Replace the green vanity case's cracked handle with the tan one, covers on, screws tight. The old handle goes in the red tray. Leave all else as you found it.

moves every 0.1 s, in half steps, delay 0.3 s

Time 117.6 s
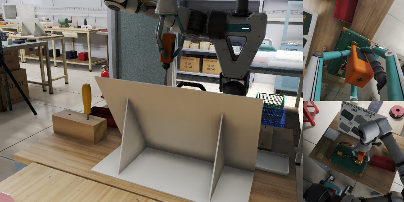C518 R514541514502600505550495586035t500484696i525513698m477514699e462490578

hold
R504508502
hold
R504506500
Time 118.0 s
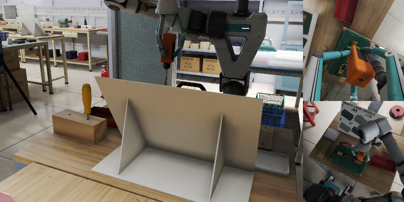C518 R514541514502600505550495586035t500485696i525513698m477514699e462490578

R504506502
hold
R504508502
hold
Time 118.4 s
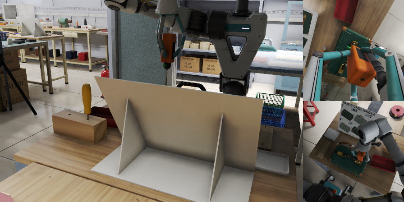C518 R514541514502600504550495586035t500485696i525513698m477515699e462490578

hold
hold
R502496500500500500500
hold
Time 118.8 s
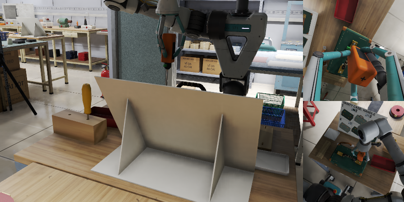C518 R515541514502600504550495586035t500485696i526513698m477515699e462490578

hold
hold
hold
R504496500
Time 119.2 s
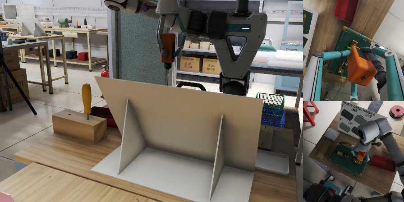C518 R515541514503600504550495586035t500485696i526513699m477515699e462490578

hold
R504494500
hold
hold
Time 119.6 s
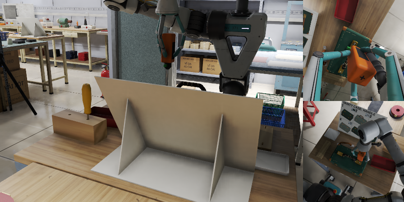C518 R515541514503600504550495586035t500485696i526513699m477515699e462490578

hold
hold
hold
hold
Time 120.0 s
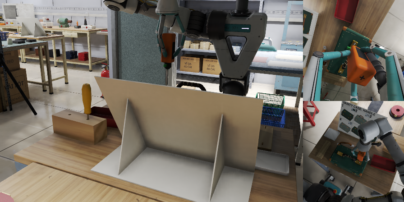C518 R515541514502600504550495586035t500485696i526513699m477515699e462490578

hold
R504494502
R502492502
R502488502
R502486502
R504488502
R504490500502500500500
R502492504502500498500
R502494504504500498500
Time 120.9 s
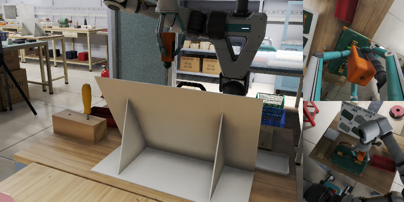C518 R515540514502600504550495586035t500485696i526513699m477515699e462490578

R502496506504500498500
R502498506504500498500
R502498502504500498500
R502500502
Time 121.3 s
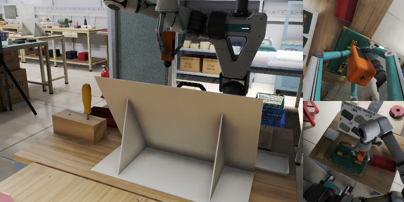C518 R515539514503600505550494586035t500485696i526513699m477515699e462489578

hold
hold
hold
hold
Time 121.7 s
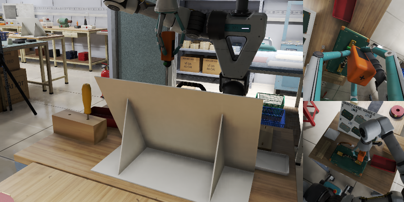C518 R514539515504600507550492586035t500485696i526513699m477515699e462490577

hold
R504498502
hold
R504500502
R502500500
R502502500
R502502500
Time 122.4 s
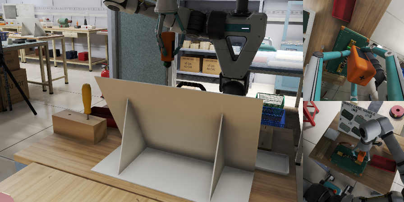C518 R514540515504600507550492586035t500485696i526513699m477515699e462490577

R504502502
hold
hold
R502500500
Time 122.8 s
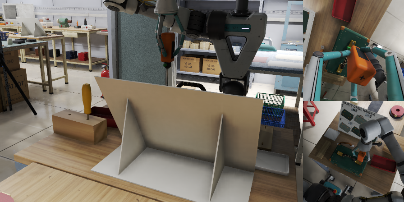C518 R514541515504600507550492586035t500485696i526513699m477515699e462491577

hold
Rt500524491i461480484m536477484
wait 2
R504502502
R504504502
R504506502
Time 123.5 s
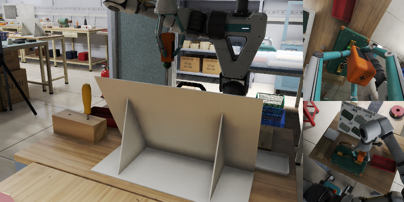C518 R514541515504600507550492586035t500485696i526513699m477515699e462491577

hold
R502508500
Ri463478485m537479484
hold
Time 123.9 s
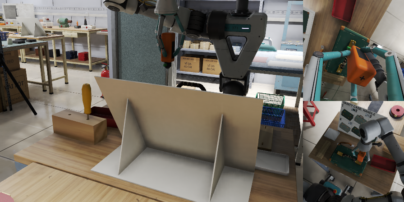C518 R514541515504600507550492586035t500485696i525514699m477514699e462491577

hold
hold
R502506502
hold
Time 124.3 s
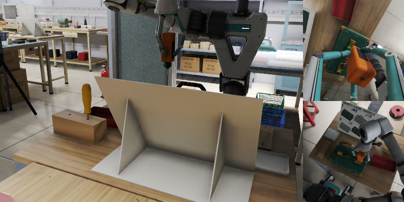C518 R514541515504600507550492586035t500485696i525514699m477514699e462491577

hold
Ri463477484m537479484
hold
hold
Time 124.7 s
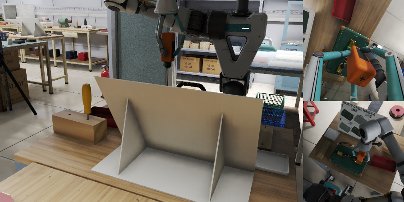C518 R514541515504600507550492586035t500485696i525514699m477514699e462491577

hold
hold
hold
hold
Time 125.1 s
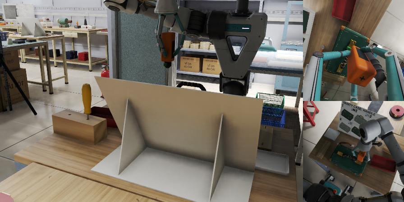C518 R514541515504600507550492586035t500485696i526513698m477515698e462491577

R502508502
hold
R502508502
hold
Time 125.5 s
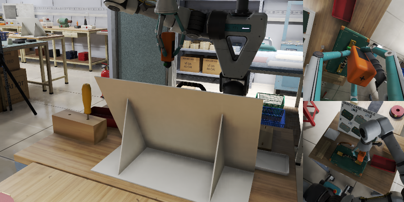C518 R514540515504600507550492586035t500485696i526513698m478515698e462491577

hold
R502508500
R502506500i461480485m535477485
hold
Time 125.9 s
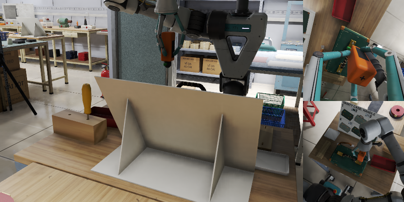C518 R514540515504600507550492586035t500485696i526513699m478515698e462491577

hold
hold
hold
hold
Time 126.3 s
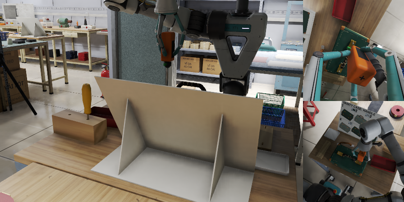C518 R514540515504600507550491586035t500485696i526513699m477515698e462491577

hold
hold
R504508502
hold
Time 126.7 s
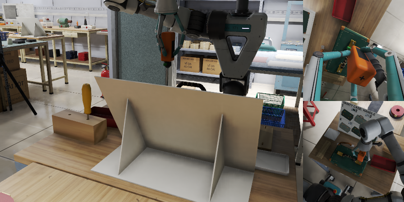C518 R514540515504600507550492586035t500485696i526513699m477515698e462491577

hold
hold
hold
hold
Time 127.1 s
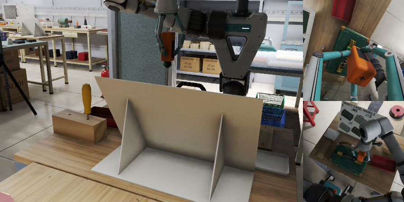C518 R514540515504600507550492586035t500485696i526514699m477515698e462491577

hold
hold
hold
hold
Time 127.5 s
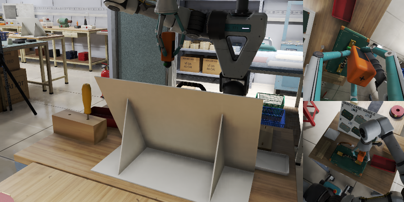C518 R514540515504600507550492586035t500485696i526514699m477515698e462491577

Ri462478485m537479485
hold
hold
R502504500
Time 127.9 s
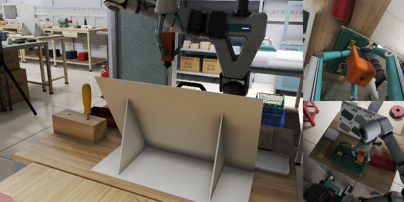C518 R514540515504600507550492586035t500485696i526514699m477515698e462491577

R502500500m535477484
hold
R502500502
hold
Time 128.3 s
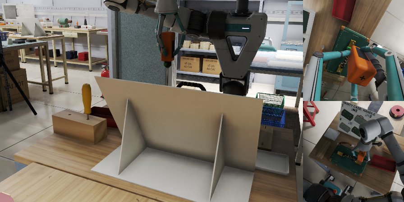C518 R514540515504600507550492586035t500485696i526513699m478516698e462491577

hold
hold
hold
hold
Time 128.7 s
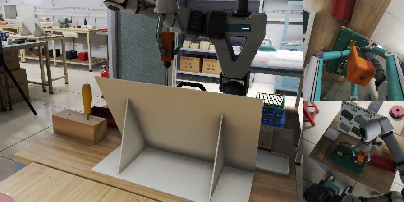C518 R514540515504600507550491586035t500485696i526513699m478515698e462491577

Ri461480484m535477485
hold
hold
hold
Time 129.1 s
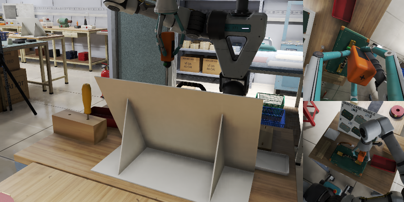C518 R514540515504600507550492586035t500485696i526513699m478515698e462491577

hold
hold
hold
hold
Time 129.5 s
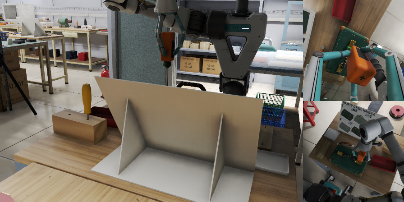C518 R514540515504600507550492586035t500485696i526513699m477515699e462491577

hold
hold
hold
hold
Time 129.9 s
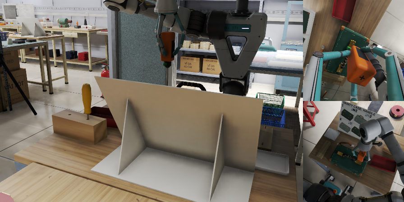C518 R514540515504600507550491586035t500485696i526513699m477515699e462491577

hold
hold
hold
hold
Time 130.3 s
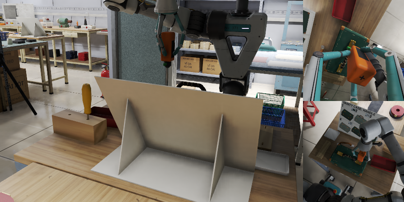C518 R514540515504600507550491586035t500485696i526513699m477515699e462491577

hold
hold
hold
Ri462478485m536479485
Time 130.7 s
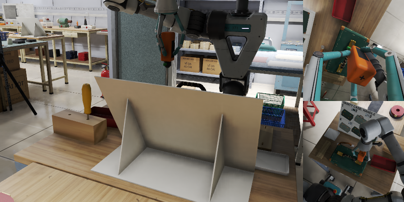C518 R514540515504600507550491586035t500485696i526513699m477515699e462491577

hold
hold
hold
hold
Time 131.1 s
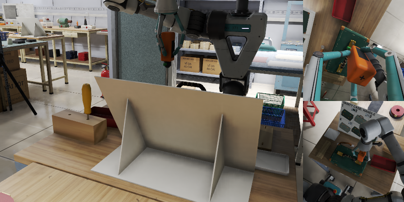C518 R514540515504600507550491586035t500485696i526513699m478515699e462491577

hold
hold
Ri461480484m535477485
hold
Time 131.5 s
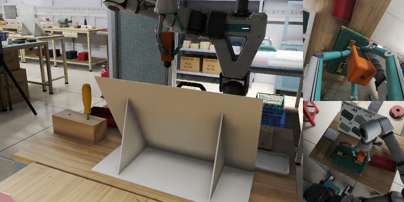C518 R514540515504600507550491586035t500485696i526513699m478515698e462491577

hold
hold
hold
hold
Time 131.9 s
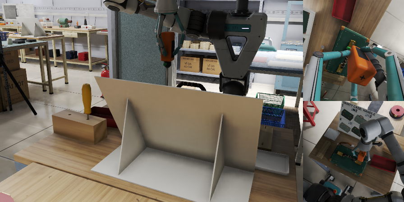C518 R514540515504600507550491586035t500485696i526513699m478515699e462491577

hold
hold
hold
hold
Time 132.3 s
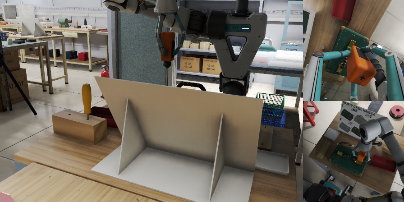C518 R514540515504600507550491586035t500485696i526513699m477515699e462491577

hold
hold
hold
hold
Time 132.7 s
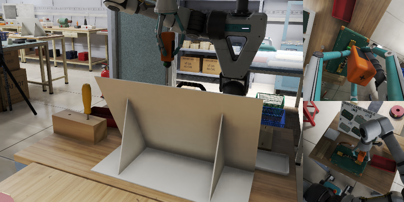C518 R514540515504600507550491586035t500485696i526513699m477515699e462491577

hold
hold
hold
hold
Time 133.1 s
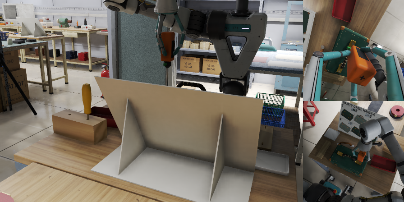C518 R514540515504600507550491586035t500485696i526513699m477515699e462491577

hold
hold
hold
hold
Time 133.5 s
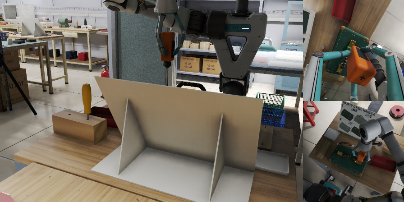C518 R514540515504600507550491586035t500485696i526513699m477515699e462491577

hold
hold
hold
hold
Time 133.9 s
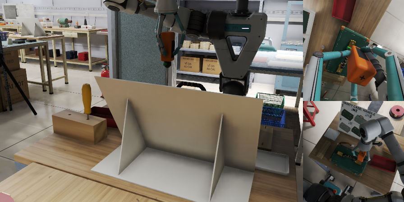C518 R514540515504600507550491586035t500485696i526513699m477515699e462491577

hold
hold
hold
hold
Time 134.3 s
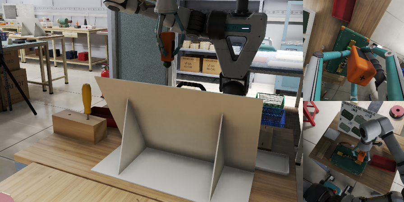C518 R514540515504600507550491586035t500485696i526513699m477515699e462491577

hold
hold
hold
hold
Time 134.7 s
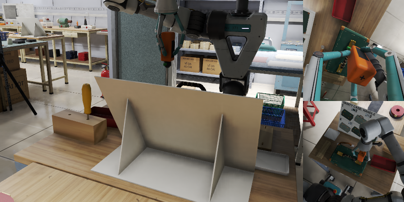C518 R514540515504600507550491586035t500485696i526513699m477515699e462491577

hold
hold
hold
hold
